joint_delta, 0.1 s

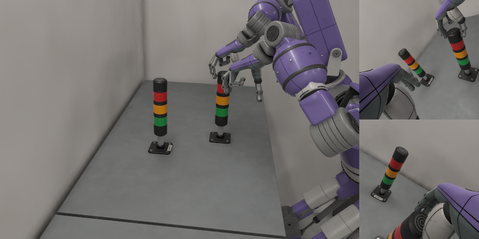R joints 9 141 60 121 102 -80 89, 445 -130 265, 1 0 -100, 95 -31 1, 55, tips 14 12 124, 25 81 126, 6 82 126, -11 43 57. L joints 140 54 -58 113 104 -92 25, 433 141 301, 0 0 -100, -75 66 0, 91, tips 15 7 124, 24 -100 126, 7 -100 125, -10 -40 66. Torso joints 326. Base. Camera 683 1193 718, -5 -90 -43, -100 5 1

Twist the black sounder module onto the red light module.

R500500500500500500500526t501486500i499516500m500515500r501497507 L500500500500500500500501t500501500i500500500m500500500r500499500 B500500500
